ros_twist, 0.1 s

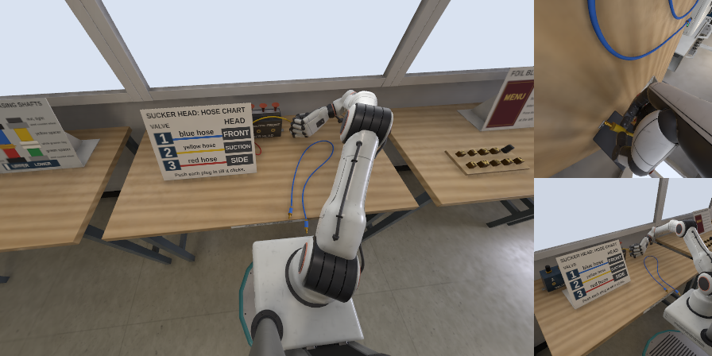R 756 -50 901, 65 69 -33, -76 54 -36, 0, tips 24 50 154, 27 78 156, 9 62 98, -14 57 88, -30 57 79. Base. Camera 13 149 1518, 56 -5 -83, -10 -100 0

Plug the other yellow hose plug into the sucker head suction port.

twist: {linear: {x: 0.000, y: 0.000, z: 0.000}, angular: {x: 0.00, y: 0.00, z: 0.00}}
gripper: {position: 0.000}
thumb: {thumb_x: 0.000, thumb_y: 0.000, thumb_z: 0.000}
index: {index_x: 0.000, index_y: 0.000, index_z: 0.000}
middle: {middle_x: 0.000, middle_y: 0.003, middle_z: -0.020}
ring: {ring_x: 0.001, ring_y: 0.010, ring_z: -0.014}
little: {little_x: -0.008, little_y: 0.004, little_z: -0.012}
cmd_vel: {linear: {x: 0.000, y: 0.000}, angular: {z: 0.00}}
